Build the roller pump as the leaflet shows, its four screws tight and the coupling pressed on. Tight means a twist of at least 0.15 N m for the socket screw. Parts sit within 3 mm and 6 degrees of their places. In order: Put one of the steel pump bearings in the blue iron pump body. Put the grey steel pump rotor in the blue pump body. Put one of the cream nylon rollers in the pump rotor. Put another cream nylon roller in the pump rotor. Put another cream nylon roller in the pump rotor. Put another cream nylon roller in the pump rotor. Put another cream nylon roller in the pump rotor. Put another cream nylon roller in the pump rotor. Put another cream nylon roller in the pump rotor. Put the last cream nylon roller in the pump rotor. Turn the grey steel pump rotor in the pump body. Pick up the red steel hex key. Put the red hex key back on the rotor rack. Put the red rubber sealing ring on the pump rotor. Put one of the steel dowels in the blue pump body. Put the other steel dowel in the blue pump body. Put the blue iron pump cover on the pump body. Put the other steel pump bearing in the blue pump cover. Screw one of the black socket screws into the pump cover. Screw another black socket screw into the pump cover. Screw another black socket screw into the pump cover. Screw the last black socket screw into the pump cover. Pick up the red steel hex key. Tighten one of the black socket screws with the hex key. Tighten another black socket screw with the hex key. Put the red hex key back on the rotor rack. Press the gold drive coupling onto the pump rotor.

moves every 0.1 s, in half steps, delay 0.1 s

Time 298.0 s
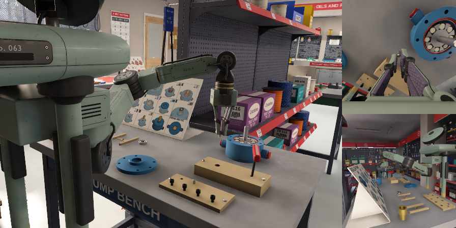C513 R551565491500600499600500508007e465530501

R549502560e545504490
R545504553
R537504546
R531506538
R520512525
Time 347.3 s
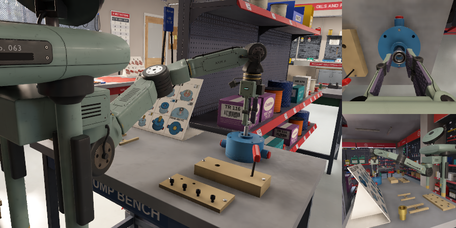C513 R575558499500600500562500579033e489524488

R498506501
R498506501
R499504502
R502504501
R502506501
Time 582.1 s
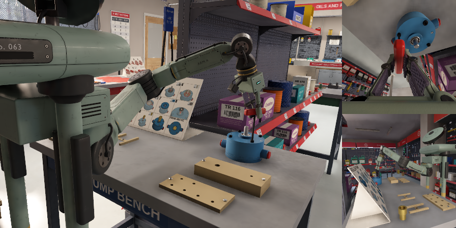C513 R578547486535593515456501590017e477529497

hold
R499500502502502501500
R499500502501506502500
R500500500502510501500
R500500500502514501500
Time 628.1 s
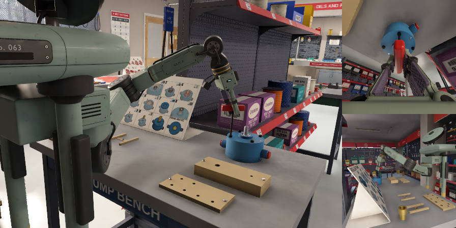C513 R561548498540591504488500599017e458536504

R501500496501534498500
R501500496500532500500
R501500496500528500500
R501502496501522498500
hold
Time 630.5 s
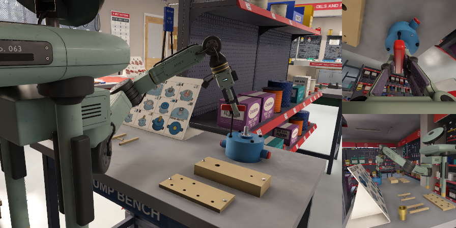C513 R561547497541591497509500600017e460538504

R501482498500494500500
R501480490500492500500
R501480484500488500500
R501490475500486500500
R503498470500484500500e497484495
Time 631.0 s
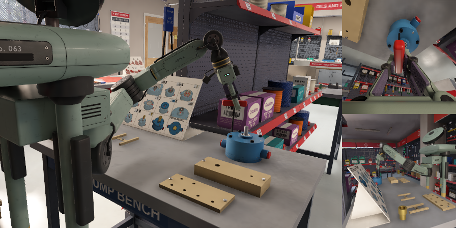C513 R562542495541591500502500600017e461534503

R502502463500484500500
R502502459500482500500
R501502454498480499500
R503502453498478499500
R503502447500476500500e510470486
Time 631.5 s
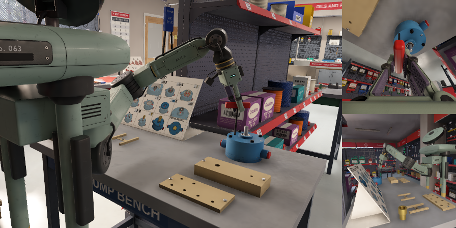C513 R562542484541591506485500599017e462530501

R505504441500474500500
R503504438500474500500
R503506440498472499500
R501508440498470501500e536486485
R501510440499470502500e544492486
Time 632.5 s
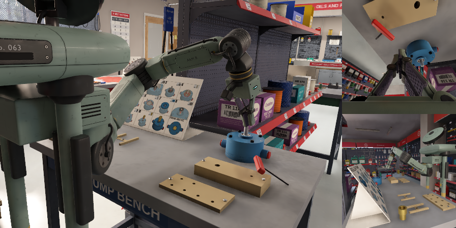C513 R563548453532591526437500578000e478518491

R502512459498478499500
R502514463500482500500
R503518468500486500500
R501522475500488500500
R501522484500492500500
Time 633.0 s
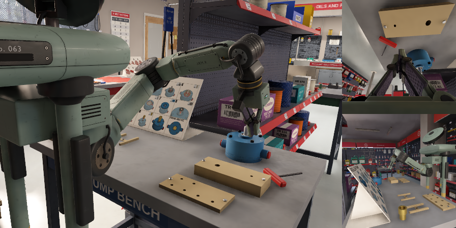C513 R564552443527591531425500566000e486518486

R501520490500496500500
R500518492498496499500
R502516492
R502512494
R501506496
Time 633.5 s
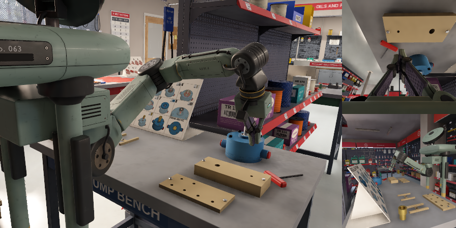C513 R564557440526591532422501563000e488519486

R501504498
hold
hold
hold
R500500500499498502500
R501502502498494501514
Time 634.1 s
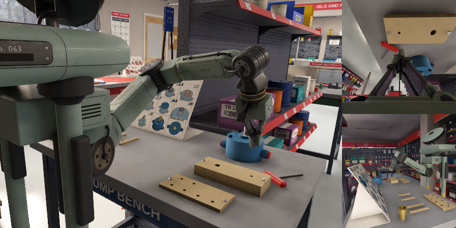C513 R564558440526591532422501563000e488519486

R505504504498492501506
R508504507496488501508
R511506505493484502500
R514508508489480501496
R518510509487476502500
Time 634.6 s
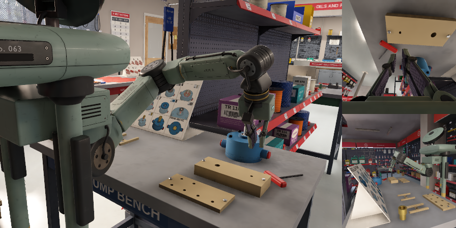C513 R566559441521593530416502553014e491520485

R519512512487474502505
R521514514487470502500
R521516514484468504505e513508498
R521516514484468504500
R521518514485468502504
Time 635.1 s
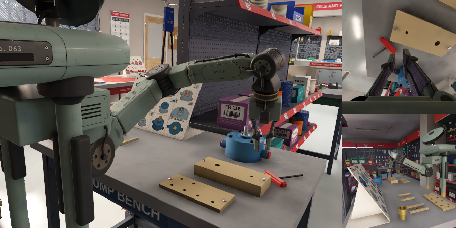C513 R571562445511597521404505529020e495523484

R521518514485468502500
R521516514484468504505
R523514513484468504500
R523516513484468504505
R523522513487468502500
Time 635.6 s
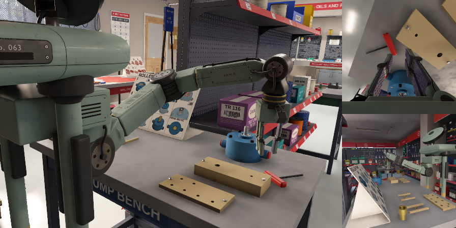C513 R577567448503600509400503498032e499528484

R523528515487468502500e508516500
R519538512489474501500
R514550510494478500500
R510550507498486499500
R507546506500490500500
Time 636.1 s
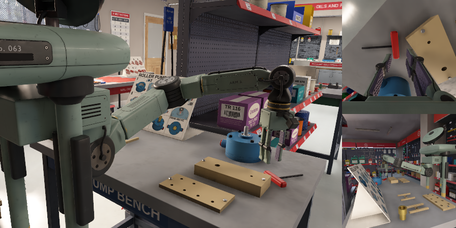C513 R582577451500600500403500474035e501534485

R505534504500494500500
R503526503501496498500
R502518501501496498500
R500512500
R500506500
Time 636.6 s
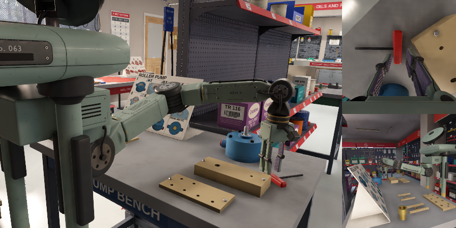C513 R583584452500600500405501469035e501538486

hold
hold
hold
R502500501
R504502501
R504508499
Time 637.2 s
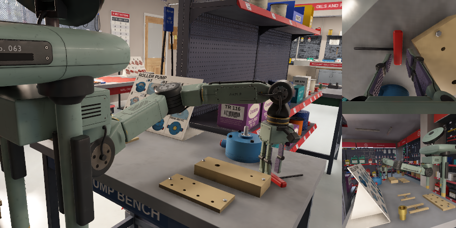C513 R584585452501600500405501469035e501538486

R504510499500502500500
R504512501e502500499
R502512501
R500512500
R500512500500500500503
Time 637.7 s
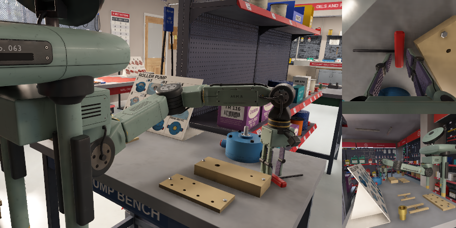C513 R584588452501600501405501470035e502539486

R500510500
R500506500
R500504500500500500496
hold
R500500500500500500462
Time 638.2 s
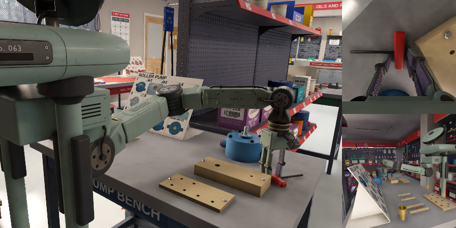C513 R584590452500600501405501470034e502540486

hold
hold
hold
hold
hold
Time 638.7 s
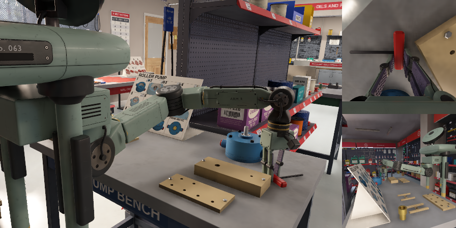C513 R584590452500600501405501470021e502540486

hold
hold
R500496500
R500494500
R500490500
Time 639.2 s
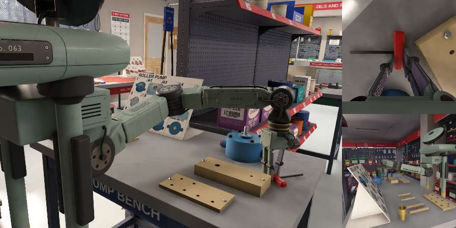C513 R584589452500600501405501470021e502539486

R499484502
R501478502
R501472502
R500466500500502500500
R501460498500504500500
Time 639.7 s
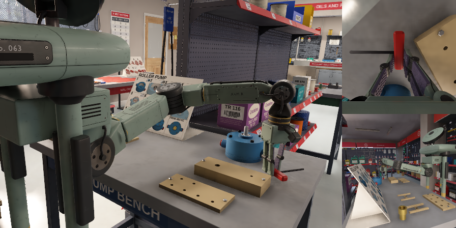C513 R584583453501600500405501470021e502537485

R498460499500512500500e500478492
R496462499500522500500
R494468498500530500500
R494476498500532500500
R494482498499534502500
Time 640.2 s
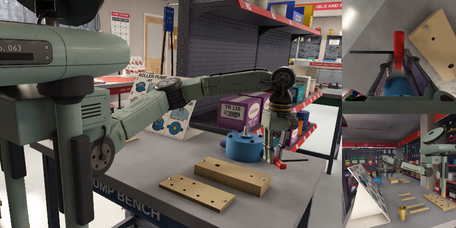C513 R583574452501600500401501490021e501533484

R494484498500536500500
R494484498500534500500e498492499
R496484501500534500500
R496482499500534500500
R497484497502534501500
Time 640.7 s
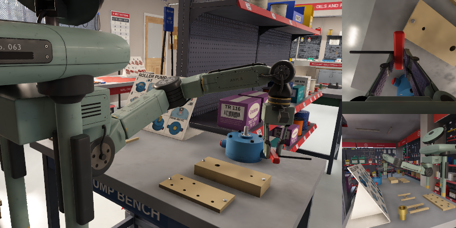C513 R582569452501600500403501522021e501533484

R497484497502534501500
R496486499501534502500
R496488499501536502500
R496490499502534501500e501494496
R496490499502534501500
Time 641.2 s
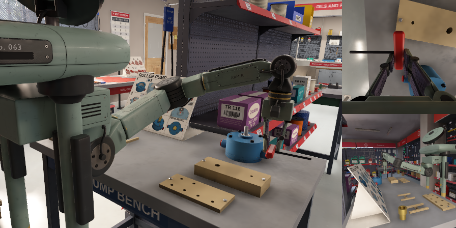C513 R581566452500600502415499552021e502532483

R498490499501534502500
R498490499503534503500
R498492501504534501500
R496490499502534501500
R496490501502536501500e499494498
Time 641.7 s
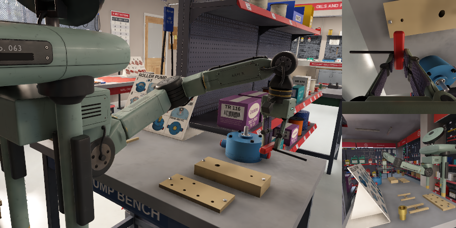C513 R581563452499600504436497576021e503532483

R496490499503534503500
R496490499503534503500
R498490499502534501500
R498492499502534501500
R498492499504534501500
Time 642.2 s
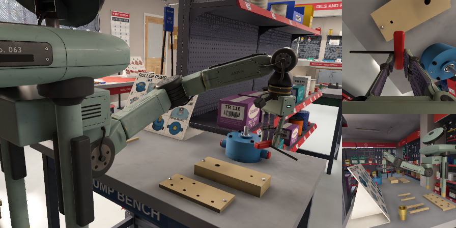C513 R580561452500600507463494593021e503531482

R496490499503534503500e498492499
R496490499501534502500
R496490499502532501500
R498492499502528501500
R498492501502524501500
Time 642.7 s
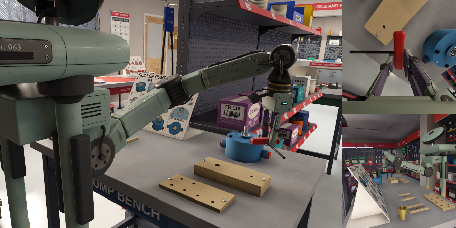C513 R579558451501600509492491599021e503530482

R498494499501520502500e497490497
R498496499501518502500e493482496
R500496500502516501500
R498496499500512500500e492486500
R498496499500508500500
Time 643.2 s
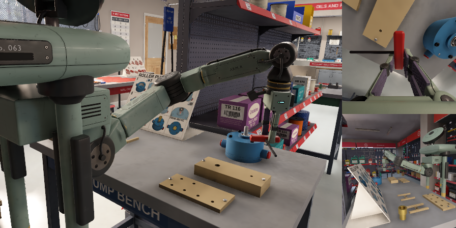C513 R579557451501600510508490599021e501527481

hold
hold
hold
R500500500500502500500
R500500500502504501500
R500498500502506499500
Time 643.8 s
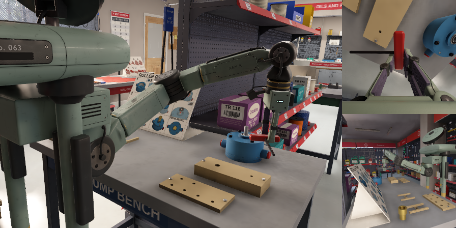C513 R579557451501599510511489599021e501527481

R498498499502508499500
R498496501505512497500
R498496499507514498500
R498494499507518498500
R498492499507520496500
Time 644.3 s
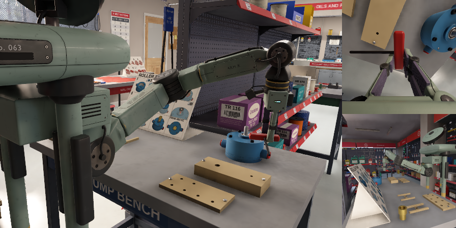C513 R578556451505599515523484596021e500526482

R496492499509524496500
R496490499511526497500e487488502
R496490499512528495500
R496490499512530495500
R496492499512532495500
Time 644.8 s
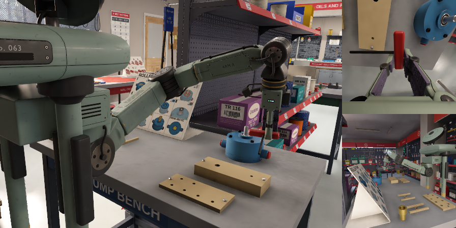C513 R577554451514597522544474586021e497524483

R496492499512532493500
R496490499512528489500
R497492497512528487500e472496517
R497494497511526482500
R497494497512524481500
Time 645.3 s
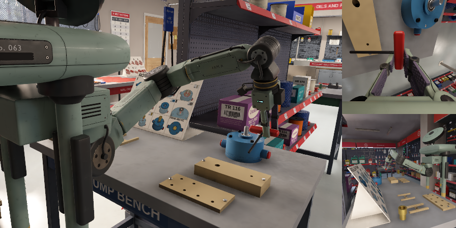C513 R577552450531591527561459567021e490524487

R499494498511522478500
R499494498509522476500
R499496498509522476500
R499496498511522476500
R499496498511522476500
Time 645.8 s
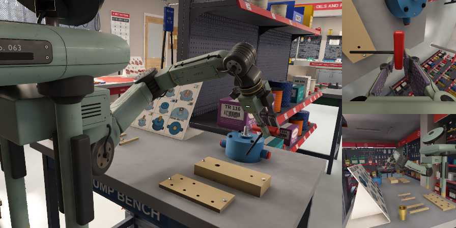C513 R576550449555579527562439549021e481528494

R497494497509520476500e459522526
R497494497509522476500
R497496497511522476500
R499496498511522476500
R499496498509522476500
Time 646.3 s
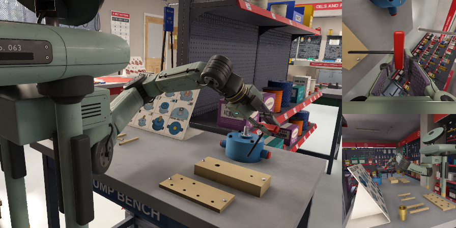C513 R575549449576562521555422530021e471536501

R497494497509522476500
R497494497512522474500
R499494498512522474500
R499494498511522476500e458548515
R497494495509522476500
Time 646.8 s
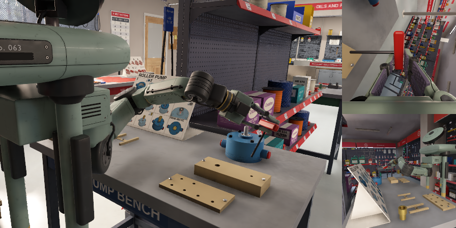C513 R575548448591541509540409512021e461548506

R495496494509522476500
R492498493509522476500
R486500490507524477500
R479502486502528478500
R474508482500528479500e440564497
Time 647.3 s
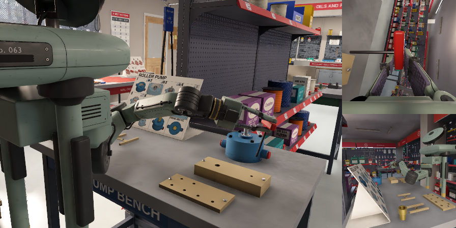C513 R572547445597521490521402500021e449566508

R471510479499528481500
R467512476496530484500
R467512478496530486500
R469510478496528486500
R472514481498524487500
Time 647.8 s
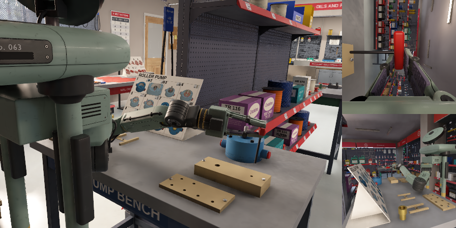C513 R563550439594505465505400499021e433575506

R475518485496518491500
R482522489497510495500
R488524492
R493522496500502500500
R497518497
